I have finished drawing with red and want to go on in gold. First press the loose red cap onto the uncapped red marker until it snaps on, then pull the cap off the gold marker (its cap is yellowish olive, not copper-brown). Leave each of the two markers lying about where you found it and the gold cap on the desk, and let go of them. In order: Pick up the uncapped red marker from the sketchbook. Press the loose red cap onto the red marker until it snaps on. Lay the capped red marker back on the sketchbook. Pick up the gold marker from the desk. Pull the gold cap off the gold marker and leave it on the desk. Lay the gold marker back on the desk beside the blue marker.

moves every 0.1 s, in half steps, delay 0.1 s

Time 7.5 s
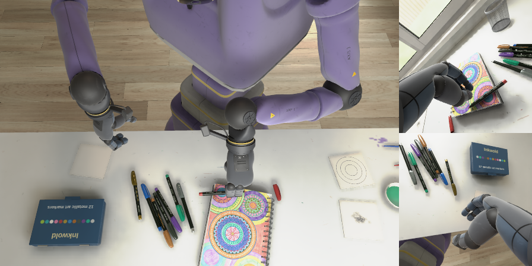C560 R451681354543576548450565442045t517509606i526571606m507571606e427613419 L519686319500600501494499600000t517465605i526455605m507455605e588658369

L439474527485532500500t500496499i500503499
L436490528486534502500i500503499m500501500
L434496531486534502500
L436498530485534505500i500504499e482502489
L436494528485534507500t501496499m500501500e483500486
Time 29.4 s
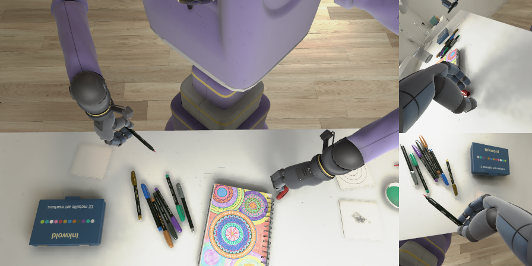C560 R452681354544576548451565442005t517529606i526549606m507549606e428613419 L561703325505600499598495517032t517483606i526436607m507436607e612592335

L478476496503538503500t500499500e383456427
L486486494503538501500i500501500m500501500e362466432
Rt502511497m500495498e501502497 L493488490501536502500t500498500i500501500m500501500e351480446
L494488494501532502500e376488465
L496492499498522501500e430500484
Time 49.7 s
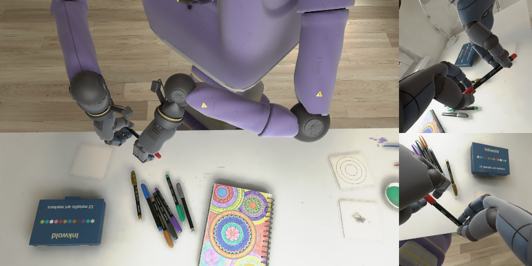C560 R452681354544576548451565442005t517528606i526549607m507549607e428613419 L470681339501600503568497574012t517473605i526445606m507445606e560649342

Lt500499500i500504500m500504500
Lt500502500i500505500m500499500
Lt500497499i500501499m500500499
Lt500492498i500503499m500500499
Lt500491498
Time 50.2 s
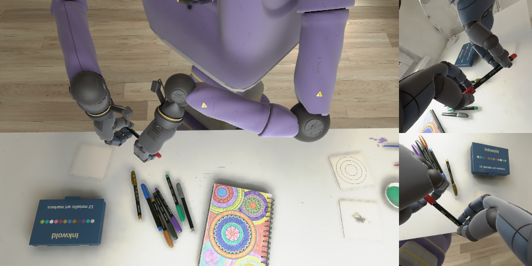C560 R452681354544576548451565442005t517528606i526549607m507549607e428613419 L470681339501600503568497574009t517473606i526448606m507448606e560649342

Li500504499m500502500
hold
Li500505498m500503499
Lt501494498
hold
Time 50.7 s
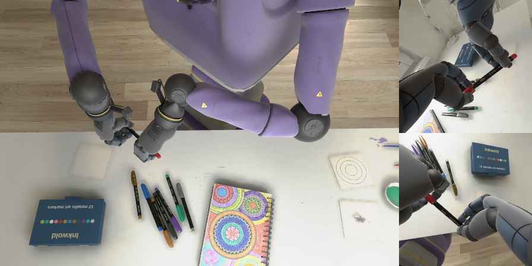C560 R452681354544576548451565442005t517528606i526549607m507549607e428613419 L470681339501600503568497574008t517471605i526447606m507447606e560649342

hold
Lt500497499i500502499m500501499
Lt499500500i500499500m500499500
Lt500502500i500498500m500498500
Lt500504500i500496500m500496500
hold
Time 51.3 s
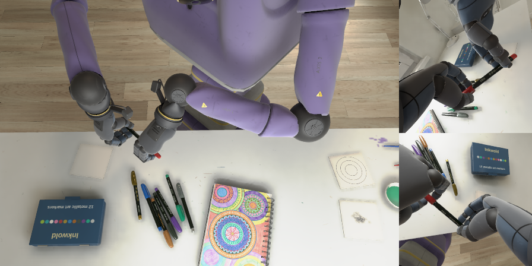C560 R452681354544576548451565442005t517528606i526549607m507549607e428613419 L470681339501600503568497574010t517472605i526446606m507446606e560649342

Lt500502500
Lt500501500
Lt500501500
L501496502
L501494502
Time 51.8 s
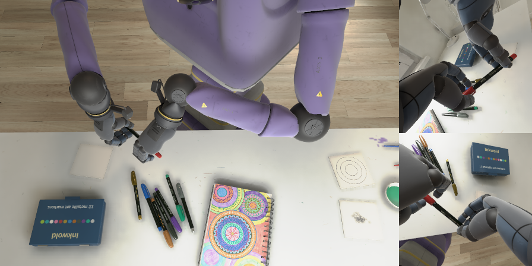C560 R452681354544576548451565442005t517528606i526549607m507549607e428613419 L470681339501600503568497574017t517476605i526443606m507443606e560649342

L500492500t500496500i500504500m500504500
hold
Li500504500m500504500
Lt500496500i500504500m500504500
Lt500501500i500504500m500504500
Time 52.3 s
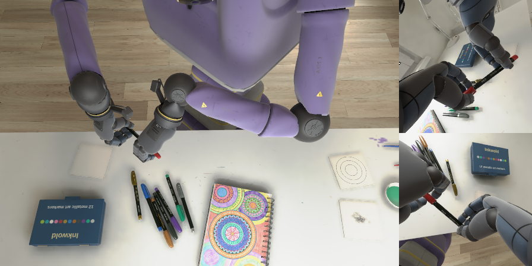C560 R452681354544576548451565442005t517528606i526549607m507549607e428613419 L470680339501600503568497574010t517473606i526447606m507447606e560649341

Li500502500m500499500
Lt500496499i500501499m500500499
Lt501490497i500503498m500500499
Li500504498m500501499
Lt501493498
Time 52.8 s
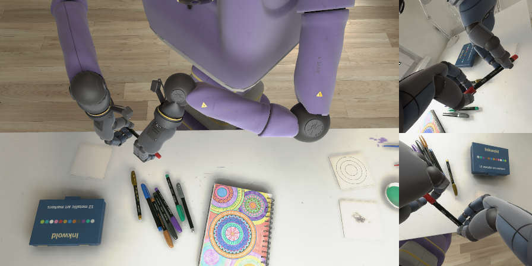C560 R452681354544576548451565442005t517528606i526549607m507549607e428613419 L470680339501600503568497574008t517472605i526448606m507448606e560649341

Li500505498m500502499
hold
hold
Rt501513496i500491496m500495498 Lt501490497i500508497m500504499
Rt502518494i500488494m500493497 Lt501485495i500511495m500506498
Rt502518493 L499496504
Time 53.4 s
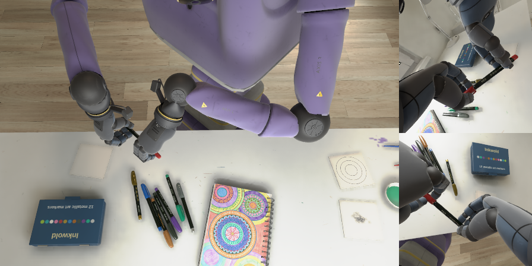C560 R452681354544576548451565442005t517528606i526549607m507549607e428613419 L470680339501600503568497574007t517471605i526448606m507448606e560649341

Rt502519493i500487493m500492496 L496496508t501484494e492496496
L493498511
L491498511
L493498511t502485495
L494496508
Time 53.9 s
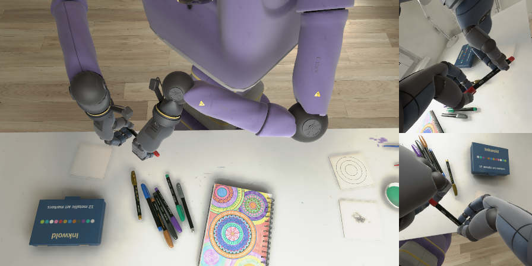C560 R452681354544576548450565443004t517529606i526549607m507549607e428613419 L469680340501600503567497574006t516471605i526449606m507449606e558649342

hold
hold
L499498504
L503498501
L506498498
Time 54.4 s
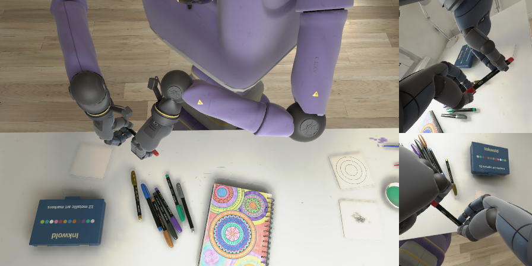C560 R452681354544576548450565443004t517529606i526549607m507549607e427613419 L469680340501600503567497574006t517471605i526449606m507449606e558649342

L508496498
L507498496
L505498496
hold
hold
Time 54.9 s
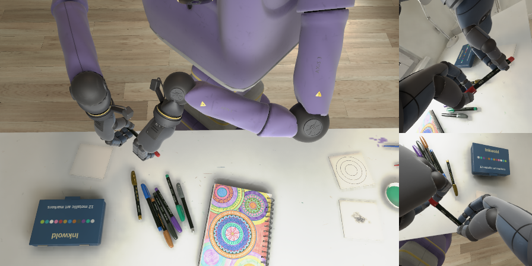C560 R452681354544576548451565442004t517529606i526549607m507549607e428613419 L470680340501600503568497574006t517471605i526449606m507449606e560648341

Rt501517494i500488494m500493497 L501498502t501486495i500510496
Rt501513496i500491496m500495498 L497498505t500487495i500509496m500504498
Rt500504499i500497499m500498499 L497496505t500488496m500504499
Rt500499500i500501500m500501500
Rt500497500i500503500m500503500 Li500508497
Rt500496500i500505500m500505500 Lt501489497
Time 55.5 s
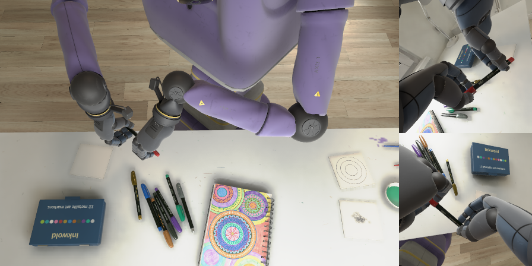C560 R452681354544576548451565442008t517527606i526550607m507550607e428613419 L469680340501600503567497574007t517471605i526449606m507449606e559648341

Rt500489499i500514499m500512499
Rt500491500i500511500
Rt500495500i500507500m500507500
Rt500499500
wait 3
R499496504
R487488506
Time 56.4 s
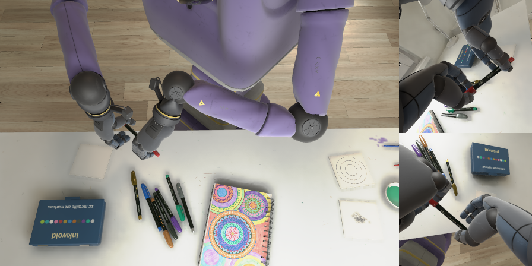C560 R452681354544576548451565442028t517518606i526562607m507562607e428613419 L469680340501600503568497574007t517471605i526449606m507449606e559648341

R475478508 L502498499
R471478507 L517498486
R476482505 L535498472500498500500
R487488504 L557500461500490500500
L572506457500482500500
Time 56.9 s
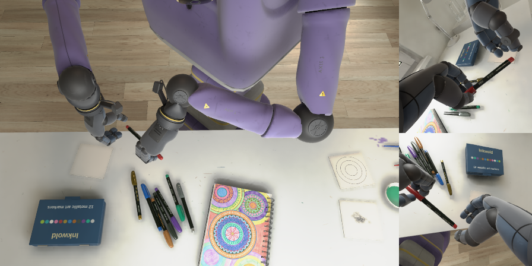C560 R446677355544576548451565442028t517518606i526562607m507562607e424611421 L473680337501600503567497574007t517471605i526449606m507449606e563647340

L579510463500474500500
L578510474500466500500e559488502
R501498502 L579512479499464498500e556488504
Rt500499500i500501500m500501500 L579512479497464499500e554486506
R501502502500508500500 L577514478497464499500
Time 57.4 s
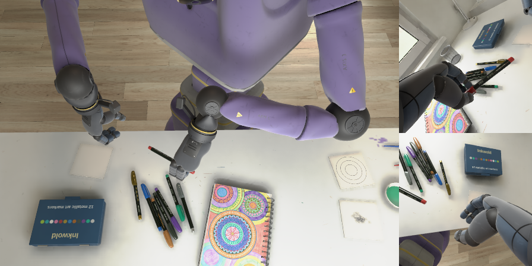C560 R446677355544576548451565442028t517518606i526562607m507562607e424611421 L493683328500600503547497588007t517471605i526449606m507449606e580644340

R502510499500516500500t500498500i500502500m500502500 L576514476499464498500
R503518497500524500500 L575514479499464498500
R505520496500528500500t500497500i500503500m500503500 L575512479499464498500
R505522496500532500500 L575512479500464500500
R506526494500534500500t500496500i500503500m500503500 L576514481500464500500
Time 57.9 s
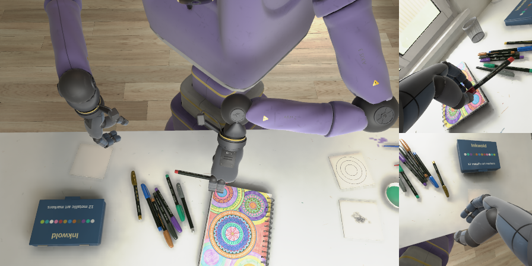C560 R447681354552576539441565453034t517516606i526565607m507565607e425614421 L516688321500600503511497599007t517471605i526449606m507449606e596638344

R508526493500534500500 L566528484499470498500
R506526494500534500500t500496500i500503500m500503500 L551542488499478498500
R505524496498532501500 L527542494497488499500e507504508
R503520497498528501500i500502500m500502500 L508534500
R504516499500522500500 L501526502500500500500
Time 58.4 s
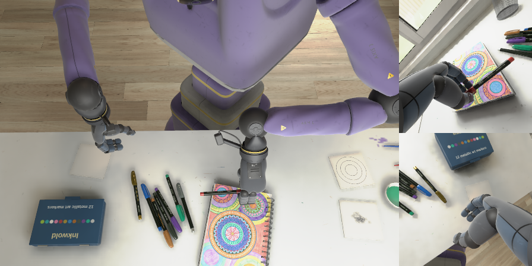C560 R449688351561576523430565471041t517512606i526568607m507568607e428617421 L529696317500600503491497600007t517471605i526449606m507449606e602637346

R504508499500514500500i500501500m500501500 L501518504
R504502501500508500500 L501508504
hold
hold
hold
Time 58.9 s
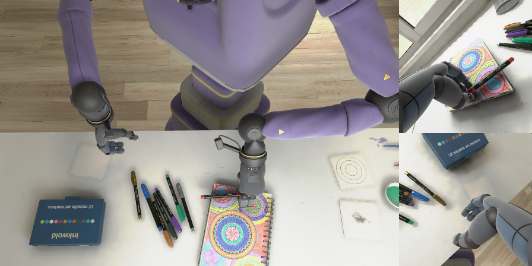C560 R450691350564576515427565480043t517511606i526570607m507570607e429619420 L529701317500600503491497600007t517471605i526449606m507449606e601638347

L501500502t500495498i500504498m500502499
Lt500501500i500501500m500501500
Lt500502500i500498500m500498500
Lt500503500i500497500m500497500
Lt500502500
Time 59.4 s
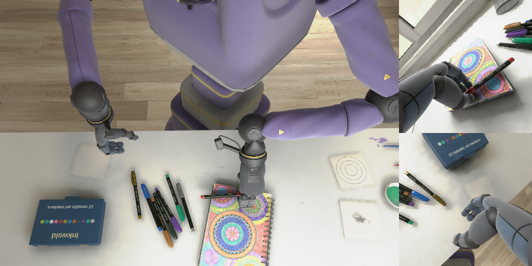C560 R450691350564576515427565480043t517511606i526570607m507570607e429619420 L529701317500600503491497600010t517473605i526447607m507447607e601638347

Lm500498500
Lt500504500i500494500m500494500
Li500493500m500493500
Li500493500m500493500
hold
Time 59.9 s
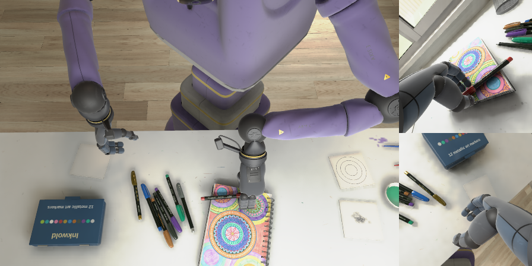C560 R450691350564576515427565480043t517511606i526570607m507570607e429619420 L529701317500600503491497600020t516477605i526441606m507441606e601638347

L501486502i500497501m500497501
L501468502i500499501m500499501
L492446500500504500500t501498500m500499500
L479432500500512500500t501494499i500504499m500502499
L463440497498524501500t500499500i500502500m500501500
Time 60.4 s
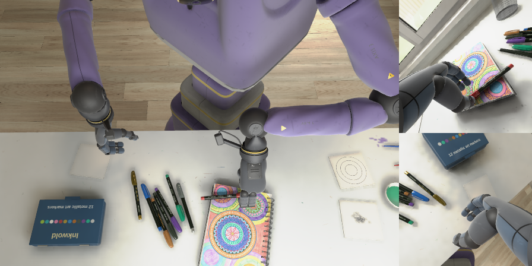C560 R450691350564576515427565480043t517511606i526570607m507570607e429619420 L527692317500600503495497600022t517476605i526438607m507438607e601635345

L448468495498532501500t500496499i500505499m500503499
L440494496500536500500t500501500i500501500m500500501
L437502494500538500500t500497499i500503499m500501499
L439500494498540501500t500502500i500501500m500499500
L440498496498540501500t500498500i500503499m500502500e467502483
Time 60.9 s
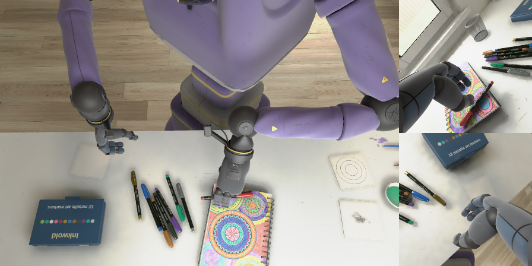C560 R450691350564576515427565480043t517511606i526570607m507570607e429619420 L514689315501600502524498597017t517474604i526441606m507441606e596636342

L440500496500538500500t500502501i500500501m500499501
L437500494501538502500t500497500i500503500m500501500
L440500496501538502500t500501500i500501500m500499500
L439498494498538501500t500496499i500504499m500502499
L440500496498540501500t500501500i500501500m500500501
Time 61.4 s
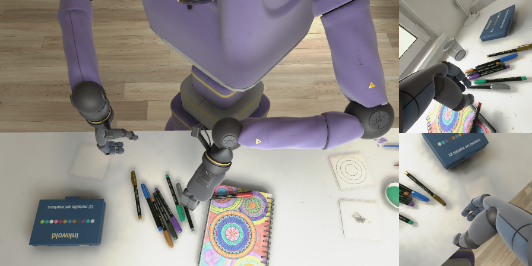C560 R450691350564576515427565480043t517511606i526570607m507570607e429619420 L496689312501600501560498580015t517473605i526443606m507443606e585638337

L441500493499540503500t500497499i500503499m500501500
L442500495501538502500t500502500i500500501m500499500
L438502496500538500500t500497500i500503499m500501500
L430506499498538501500t500502501i500501500m500500501
L427508500499538503500t500497500i500504499m500502500
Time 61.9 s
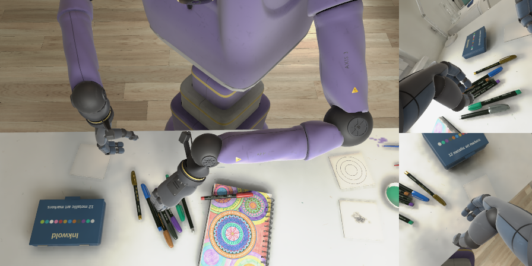C560 R450691350564576515427565480043t517511606i526570607m507570607e429619420 L478691310501600500585499553011t517472605i526445606m507445606e572638333

L427510502500538500500t500504501i500499501m500499501
L429508501500536500500
L437506501500530500500
L454504502500522500500
L471502503498514501500
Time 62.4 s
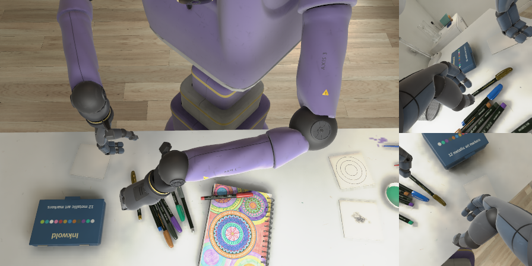C560 R450691350564576515427565480043t517511606i526570607m507570607e429619420 L461694310501600500596499526016t517475606i526444607m507444607e555637331

hold
hold
hold
hold
L498518507502500499500
L497538511501500497500
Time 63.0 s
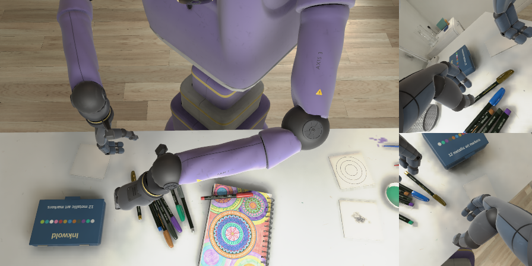C560 R450691350564576515427565480043t517511606i526570607m507570607e429619420 L459694310501600499597499524016t517475606i526444607m507444607e553637331

L495546512
L495540506499500498500
L499532503
L501522504
hold
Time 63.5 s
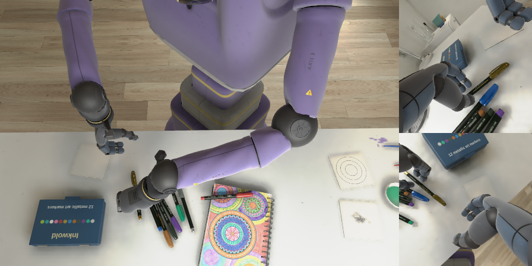C560 R450691350564576515427565480043t517511606i526570607m507570607e429619420 L458705311503600500597497524016t517475606i526444607m507444607e549640334

hold
hold
Lt500495500i500505500m500505500
hold
L503504503t500495500i500505500m500505500
Lt500495500i500505500m500505500
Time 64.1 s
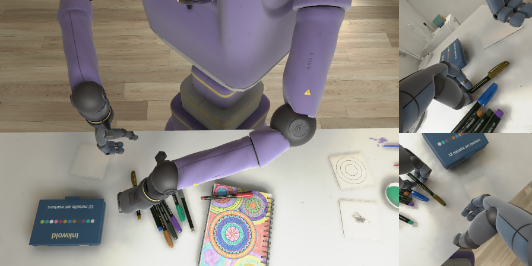C560 R450691350564576515427565480043t517511606i526570607m507570607e429619420 L458706311502600500597498524008t517472606i526449607m507449607e549641335

Lt499500500i500505500m500505500
Lt500499500i500501500m500501500
Lt500494498i500502498m500501499
Lt501489497i500504498m500501499
Li500505498m500502499
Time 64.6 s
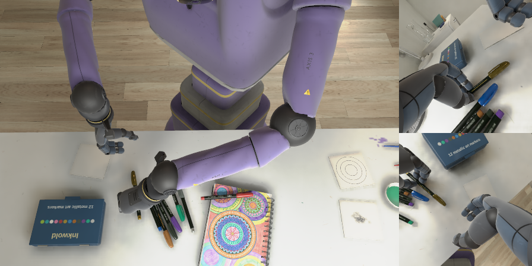C560 R450691350564576515427565480043t517511606i526570607m507570607e429619420 L458706311502600500597498524006t517472606i526450607m507450607e549641335

Li500506498m500503499
Lt500494498i500504498
Lm500502499
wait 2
L503500503
hold
L503496503
L501492504
L501482504
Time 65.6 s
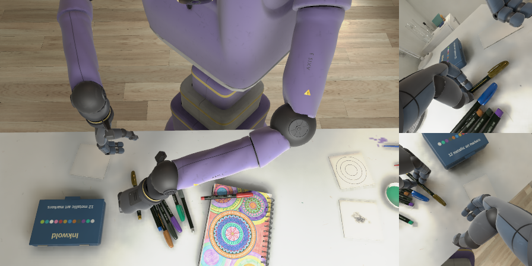C560 R450691350564576515427565480043t517511606i526570607m507570607e429619420 L458706311503600500597497524005t517470605i526450606m507450606e549641335

L501468502
L499452504e509482482
L499442511499500504500
L500448519497500516500
L504460526495500525500
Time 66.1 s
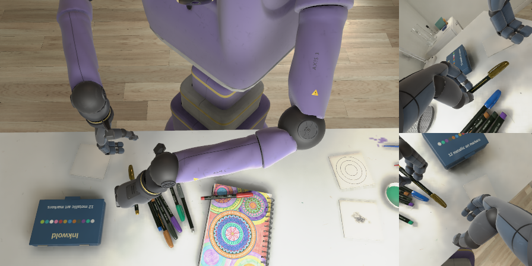C560 R450691350564576515427565480043t517511606i526570607m507570607e429619420 L458695313497600499597503524005t517470605i526450606m507450606e554638332

L506472527492500530500
L505478530491500532500
L502484541493500531500
L499486551494500529500
L493492557497500518500
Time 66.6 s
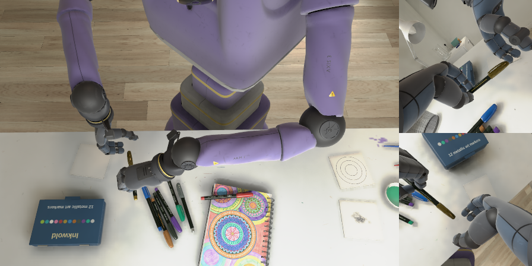C560 R450691350564576515427565480043t517511606i526570607m507570607e429619420 L458690320473596493593528523005t517470605i526450606m507450606e565643336

L488496556498500507500
L490498547
L493498538
L496498522
hold
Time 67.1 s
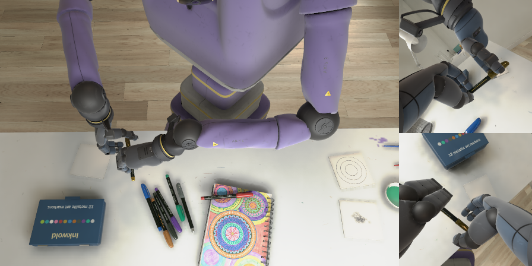C560 R450691350564576515427565480043t517511606i526570607m507570607e429619420 L456689332467594492591534523005t517470605i526450606m507450606e566650344

hold
Rt500506500i500494500m500494500
Rt500502500i500498500m500499500
R501498502t500506499i500496499m500498499
Rt500504500i500494500m500494500
Rt500504500i500495500m500495500
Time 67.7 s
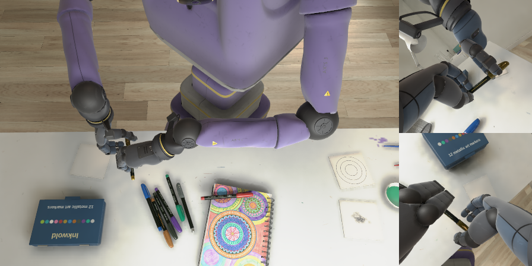C560 R450691350564576515427565480035t517515606i526566606m507566606e429619420 L456689332467594492591534523005t517470605i526450606m507450606e566650344

Rt500503500i500495500m500495500
Rt500504500i500496500m500496500
Rt500502500i500498500m500499500
Rt500506499i500495499m500497500
Rt500501500i500498500m500499500
Rt500505499i500496499m500498499
Rt500503500i500495500m500495500
hold
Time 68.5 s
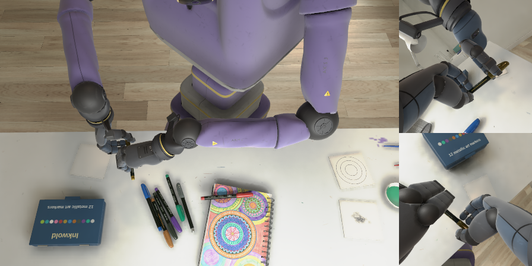C560 R450691350564576515427565480020t517522605i526558606m507558606e430619420 L456689332467594492591534523005t517470605i526450606m507450606e566650344

Rt499502501
Rt499503500i500496500m500496500
Rt500504500i500496500m500496500
Rt500505500i500495500m500495500
Rt500499500i500501500m500495500
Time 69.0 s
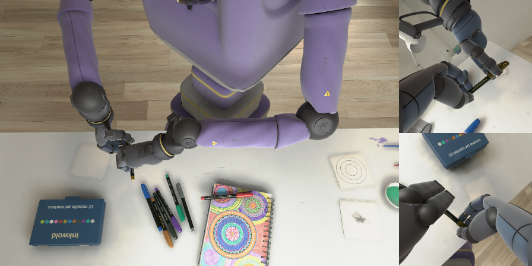C560 R450691350564576515427565480010t517526606i526552606m507552606e430619420 L456689332467594492591534523005t517470605i526450606m507450606e566650344

Rt500504499i500498499m500499499
R501496502t501509497i500496497m500498498
Rt501513496i500494497m500497498
Ri500493497
Rm500496499
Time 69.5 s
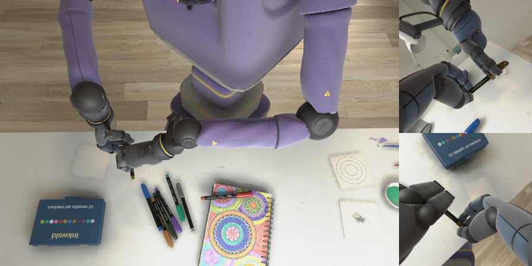C560 R450691350564576515427565480008t517527605i526551606m507551606e430619420 L456689332467594492591534523005t517470605i526450606m507450606e566650344

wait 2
Lt501497499i500502499m500501499
Lt501500500i500501500m500501500
Lt500502500i500498500m500498500
Lt500504500i500495500m500495500
Lt500505500i500493500m500493500
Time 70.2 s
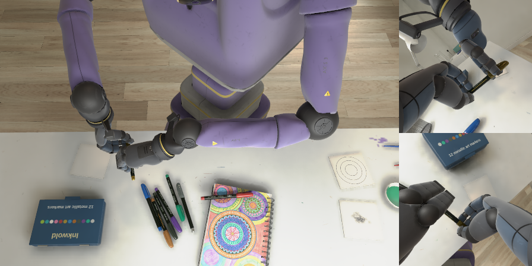C560 R450691350564576515427565480007t517528605i526551606m507551606e430619420 L456689332467594492591534523008t517472606i526449606m507449606e566650344

Li500495500m500495500
hold
hold
L501498504
L499502504
L499504503
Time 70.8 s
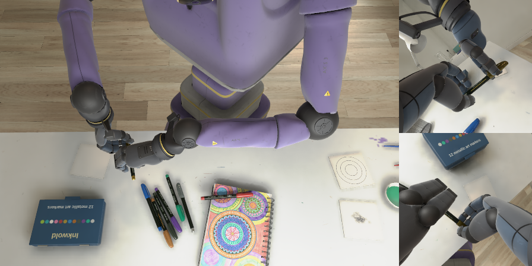C560 R450691350564576515427565480007t517528605i526551606m507551606e430619420 L456690332467594492591534523018t517477606i526443606m507443606e566651344

hold
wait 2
L501496504
Lt500494500i500504500m500504500
L501496502
Li500504500m500504500
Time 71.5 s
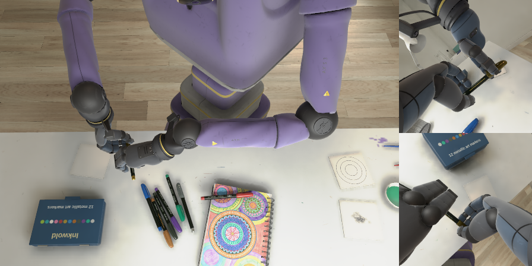C560 R450691350564576515427565480007t517528605i526551606m507551606e430619420 L456690333467594492591534523016t517476606i526444606m507444606e566651344

Lt500495500i500505500m500505500
Lt500495500
Lt500499500i500501500m500499500
Lt500495498i500502499m500500499
Lt500492497i500504498m500502499
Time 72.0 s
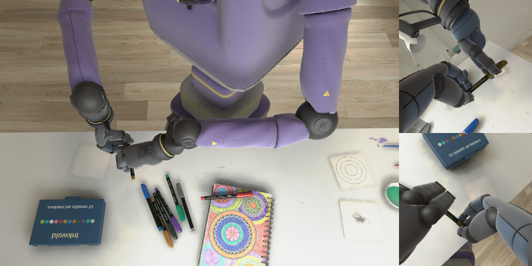C560 R450691350564576515427565480007t517528605i526551606m507551606e430619420 L456690332467594492591534523008t517471606i526448607m507448607e566651344

Lt501490496i500507497m500504498
hold
Lt501491497i500507497
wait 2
Rt502517494i500488494m500493497 Lt501484494i500511495m500506498
Rt503525489i500482490m500490495 Lt503475489i500517492m500509496
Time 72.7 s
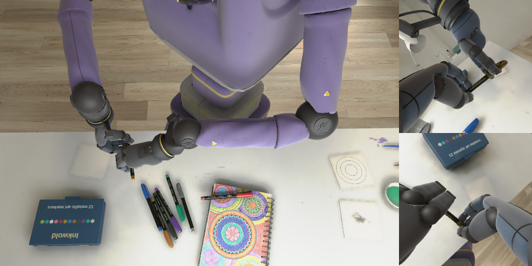C560 R450691350564576515427565480007t517528605i526551606m507551606e430619420 L456690332467594492591534523005t517470605i526449606m507449606e566651344

Rt503526488 Lt503473488i500518491m500510496
Rt503526489
R500498506m500490496 L500496500
R499496509 L501496497
R497496511 L503496495
R498498513 L504498492
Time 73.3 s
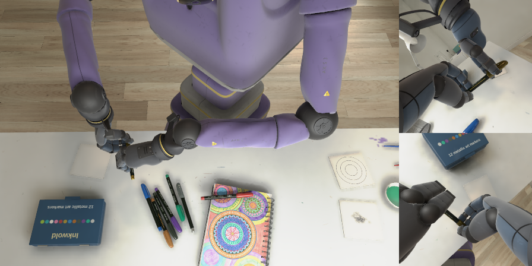C560 R450691350564576515427566480006t517529605i526550606m507550606e429619421 L456690332467594492591534523004t517469605i526449606m507449606e566651344

R498500513 L503498491
R496500514 L502496487
hold
L501498502
R501496504
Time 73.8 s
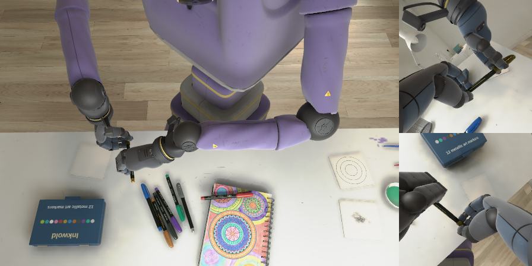C560 R449691352564576515427565480006t517529605i526550606m507550606e427619422 L456690330468594492591533523004t517469605i526449606m507449606e566650343

hold
hold
R500498506t503523490i500484491m500491496 L502496493t503476489i500516491m500509496
R499498511t502520492i500486493m500492497 L505496482t502480491i500514493m500507497
R498498513t502517494i500488494m500493497 L507496475t502482493i500512494
